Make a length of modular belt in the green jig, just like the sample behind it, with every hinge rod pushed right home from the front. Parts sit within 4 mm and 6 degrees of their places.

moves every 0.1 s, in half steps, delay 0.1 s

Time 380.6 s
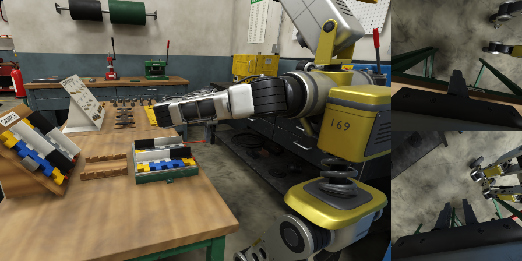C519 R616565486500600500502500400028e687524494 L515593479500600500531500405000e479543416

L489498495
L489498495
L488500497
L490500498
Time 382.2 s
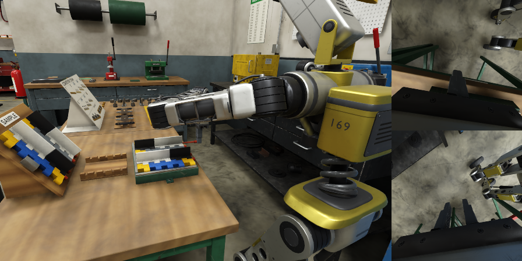C519 R616565486500600500502500400028e687524494 L505593476500600500531500405000e476541410

L491500496
L491500496
L490500498
L490502498
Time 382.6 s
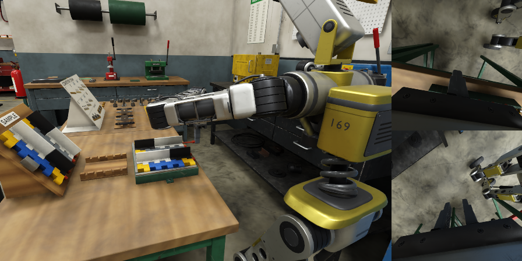C519 R616565486500600500502500400028e687524494 L503593475500600500531500405000e476541408

L490502498
L488500497
L488498497
L488500497
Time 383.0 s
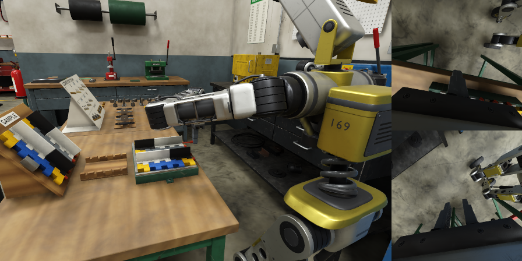C519 R616565486500600500502500400028e687524494 L501593475500600500531500405000e475541407

L488500497
L488500497
L488502497
L488502497
